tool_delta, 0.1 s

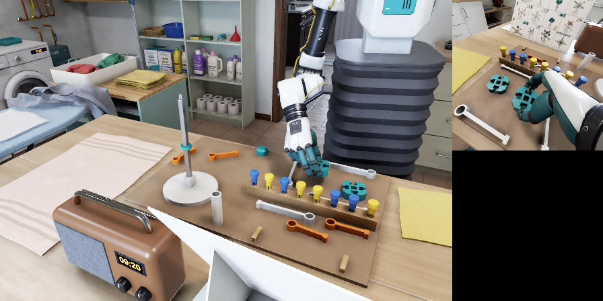R 229 495 778, 44 88 -17, -37 0 -93, 52, tips 15 13 124, 24 80 125, 6 80 125, -10 41 57, -21 40 52. Base. Camera 553, -2 49 87, 100 4 0

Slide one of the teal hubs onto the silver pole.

R499511454500500500485t502517498i499487498m500494499r499501499l500501499 B500500500
